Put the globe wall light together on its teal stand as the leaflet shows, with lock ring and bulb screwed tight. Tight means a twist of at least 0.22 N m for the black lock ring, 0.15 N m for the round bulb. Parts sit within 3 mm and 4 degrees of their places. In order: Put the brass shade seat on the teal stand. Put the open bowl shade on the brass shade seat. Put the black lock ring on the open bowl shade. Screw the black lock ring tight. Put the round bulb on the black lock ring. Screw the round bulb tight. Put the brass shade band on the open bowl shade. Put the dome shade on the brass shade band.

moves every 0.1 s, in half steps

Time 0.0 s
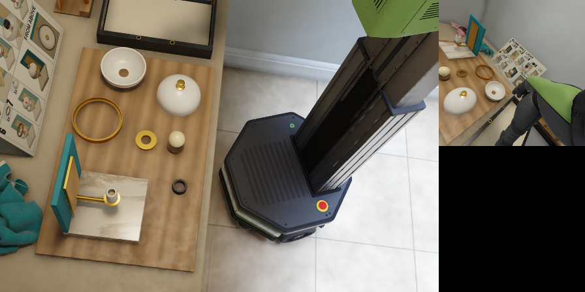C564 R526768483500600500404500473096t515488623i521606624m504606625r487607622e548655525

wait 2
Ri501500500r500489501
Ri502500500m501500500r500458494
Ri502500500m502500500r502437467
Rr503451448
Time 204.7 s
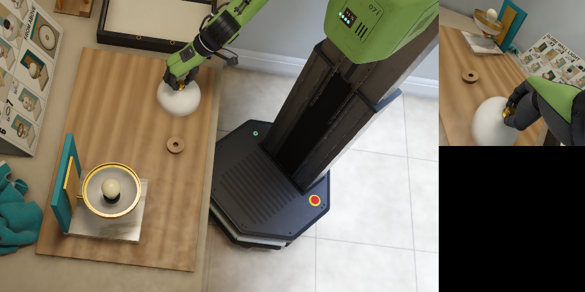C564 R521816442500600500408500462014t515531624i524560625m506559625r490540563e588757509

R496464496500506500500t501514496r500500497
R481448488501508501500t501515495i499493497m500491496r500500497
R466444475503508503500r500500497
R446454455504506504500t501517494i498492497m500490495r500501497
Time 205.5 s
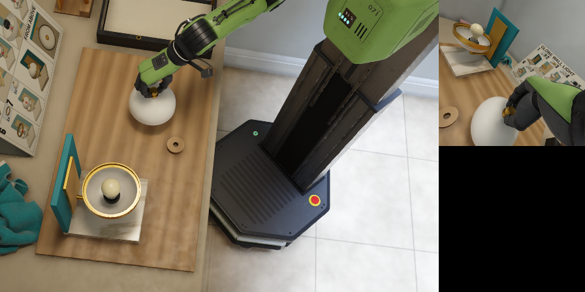C564 R500799423497600502406498467014t515531624i523560625m507559625r490542556e572767488

R438448417500494500500
R445444416499492499500
R452442414499490499500
R458436414499488499500
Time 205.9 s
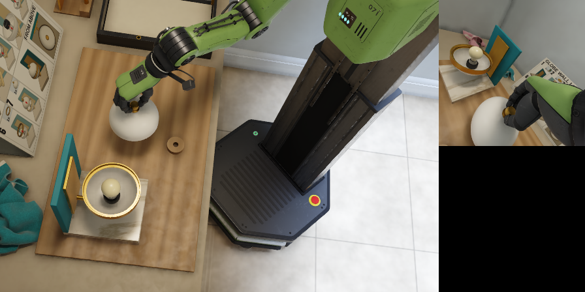C564 R489788406499600502408499461014t515531624i523560625m507559625r490542556e560768466

R464430417499488499500
R469426420499486499500
R476424418499484499500
R479430413499480499500
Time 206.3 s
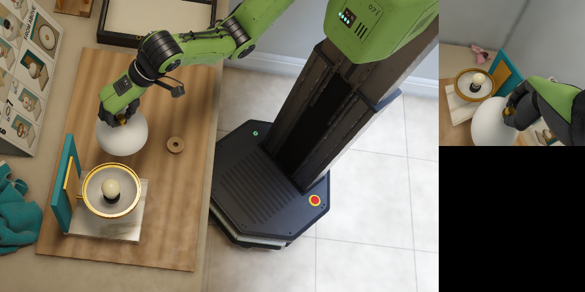C564 R483773389500600501413500452014t515531624i523560625m507559625r490542556e549763447

R480438403499478499500
R483456394497474500500
R486472388497472500500
R492490394499472501500
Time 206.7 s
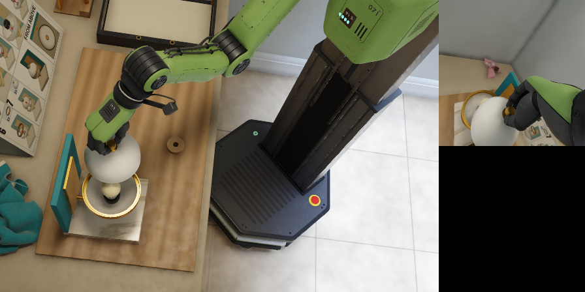C564 R479766368501600500423500436014t515531624i523560625m507559625r490542556e543754428

R497504405499476501500
R503522431499482501500
R504536459499490501500
R503540483499496501500
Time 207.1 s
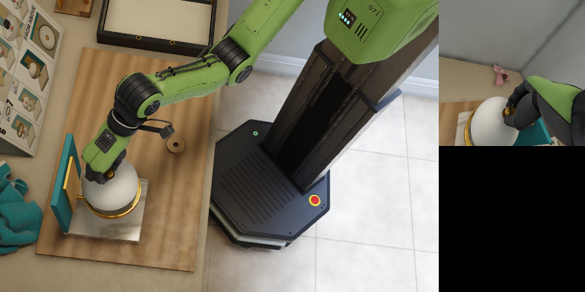C564 R479771356500600500431500428014t515531624i523560625m507559625r490542556e543749419

R501536496
R501522501
R501510501
hold
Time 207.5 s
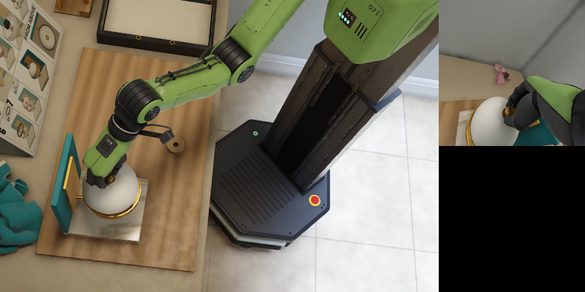C564 R479775356500600499431499428014t515531624i523560625m507559625r490542556e545751420

Ri499493498m498488494r500501500
hold
hold
hold
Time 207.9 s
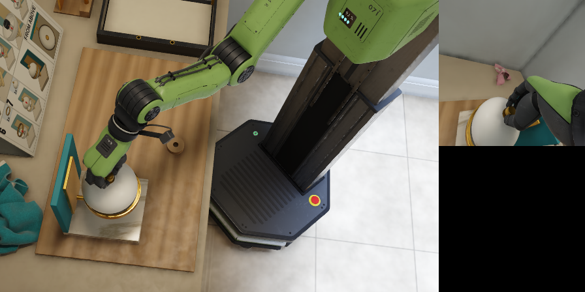C564 R479775356500600499431499428014t515531624i524561625m505559625r490543556e545751420

R503504500
R503508500
R504510501
R501508501
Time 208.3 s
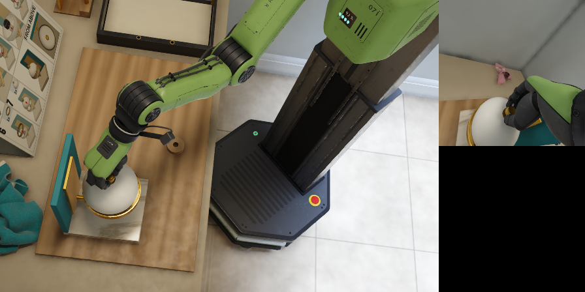C564 R480777356500600499431500428013t515531624i524561625m505559625r490543556e545751421

R501510501
R500510500
R500510500
R500510500
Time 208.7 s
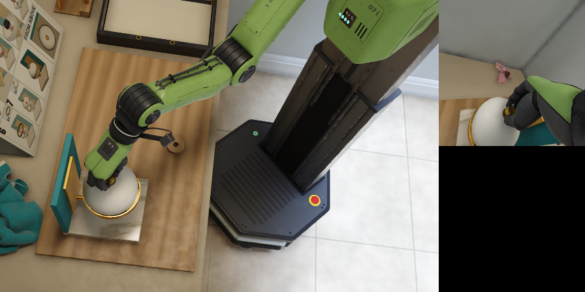C564 R480779356500600499431499428013t515531624i524561625m505558625r490543556e546752421

R501512501
R501512501
R500498500t500519494
hold
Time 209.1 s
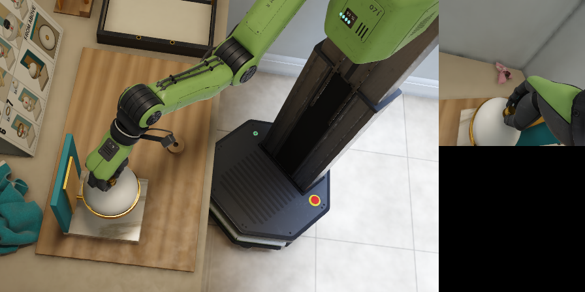C564 R480779356500600499431499428013t515531624i524560625m505558625r490543556e546752421

hold
hold
hold
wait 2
R503500497
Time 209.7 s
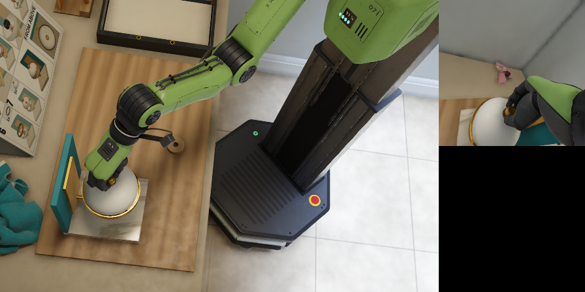C564 R480779356500600499431499428013t515531624i524560625m505558625r490543556e546752421

R504500496500498500500t499519494
R504500496
hold
hold
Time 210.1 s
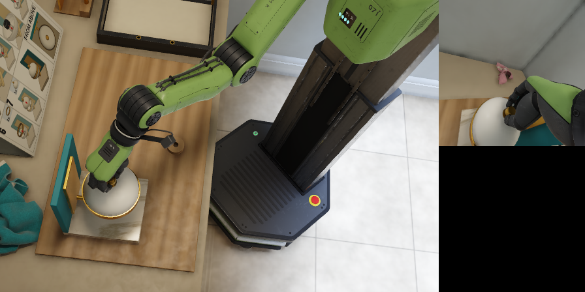C564 R480780355500600499431500427013t515531624i524560625m505558625r490543556e546752421

hold
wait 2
R500500500
R500504500
R501506501
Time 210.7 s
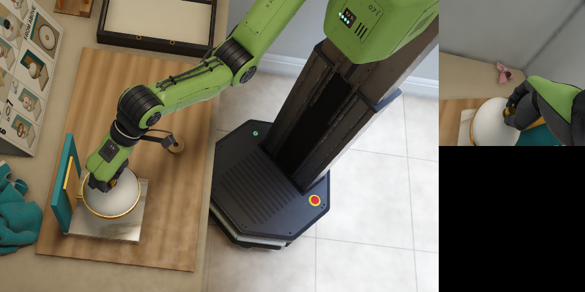C564 R480780355500600499431499427013t515531624i524560625m505558625r490543556e546752421

R501506501
hold
R501502499
R501502499
R500498500
R501498499
hold
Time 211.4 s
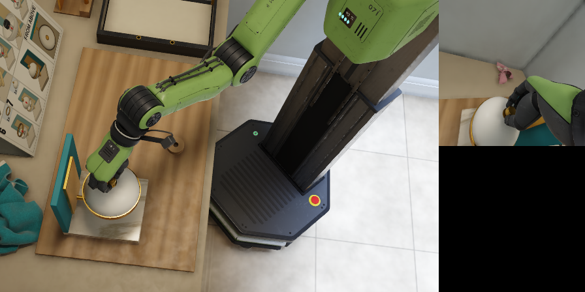C564 R480781355500600499431499427013t514531624i523560625m505558625r490543556e546752421

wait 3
Ri499494498
Rt500509497i500497499m501495497
Rt500499500i500501500m500501500
Rt500498500i500502500m500501500
Rt500498500i500503500m499502500
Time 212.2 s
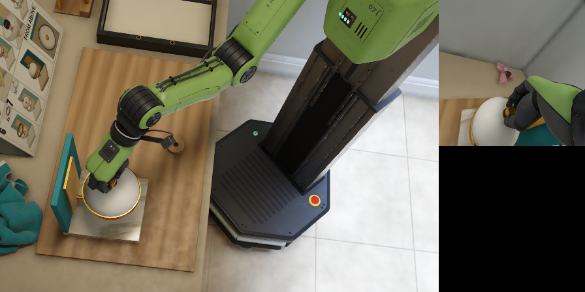C564 R481780355500600499431499427018t514529624i524562625m505560625r490543556e546752421

Rt500497500i500504500m500504500
Rt500492500i500509500m500511500r500499503
Rt500489500i500512500m501515500r500499505
R500502500t501492500r500499505
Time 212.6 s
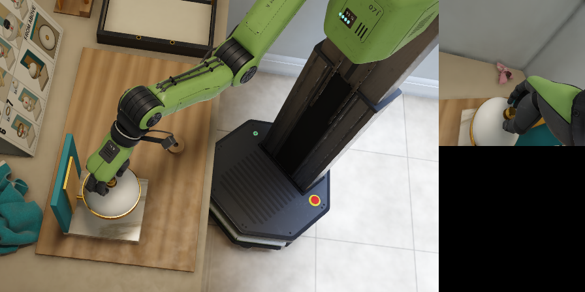C564 R481780355500600499431499427039t514520624i524573625m505573625r490542560e546752421

Rr500499505
Rm501501500r500499505
Rr500499504
hold
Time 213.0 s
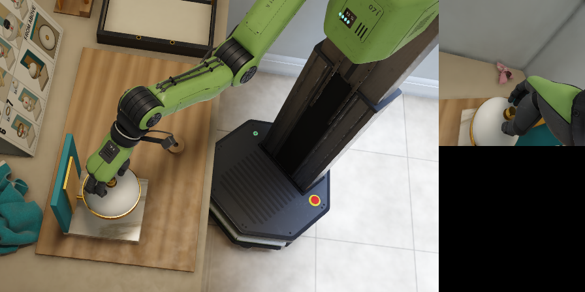C564 R481781355500600499431499427044t515517624i524576625m506576625r490541565e546752421

R500486500
R500466500t500499500i500501500m500501500
R506446506t500491500i500510500m500509500
R516434515t500483500i500518500m500518500
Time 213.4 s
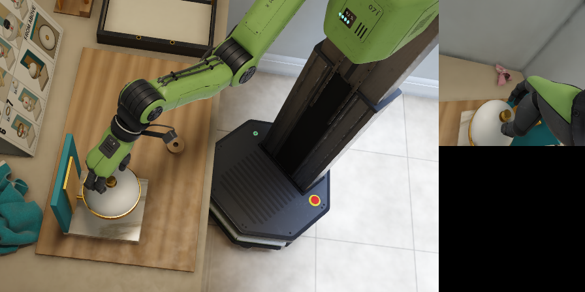C564 R481773356500600499431499427055t515512625i524582625m506582625r490541566e546751420

R526430528501498499500t500484500
R539436538
R543448542
R542458540
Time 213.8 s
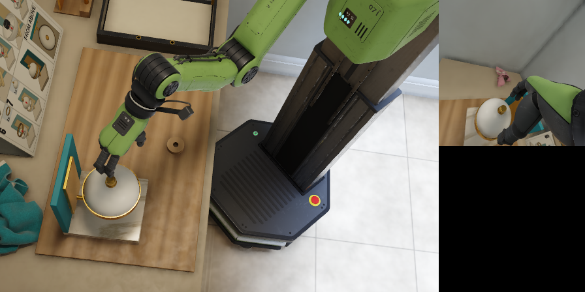C564 R489761363500600499432499427080t515499624i524594625m506594625r490541566e547753421

R532470534
R523480522
R513490513
hold
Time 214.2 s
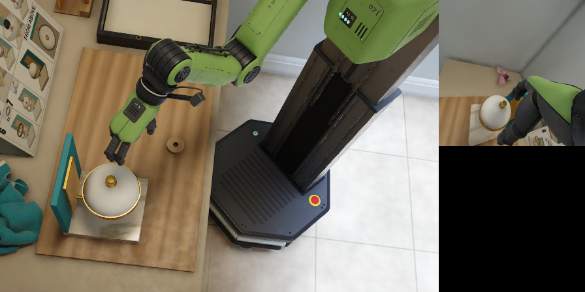C564 R493757367500600500432500427080t515499624i524594625m506594625r490541566e549754422

hold
hold
hold
hold
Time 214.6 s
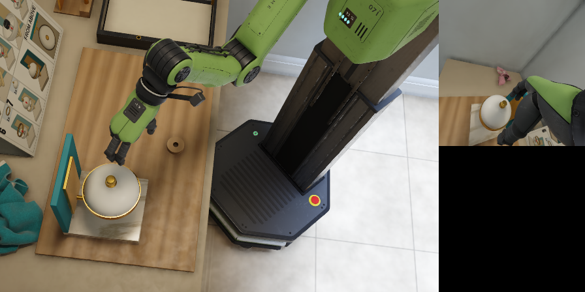C564 R493757367500600500432500427080t515499624i524594625m506594625r490541566e549754422

hold
hold
hold
hold
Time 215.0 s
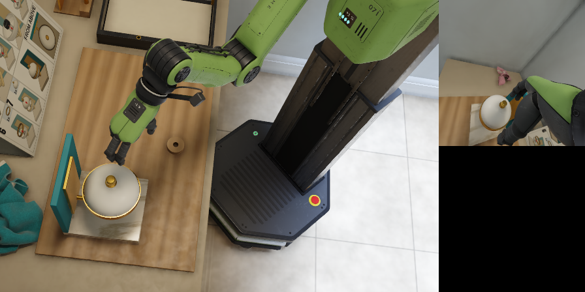C564 R493757367500600500432500427080t515499624i524594625m506594625r490541566e549754422

done
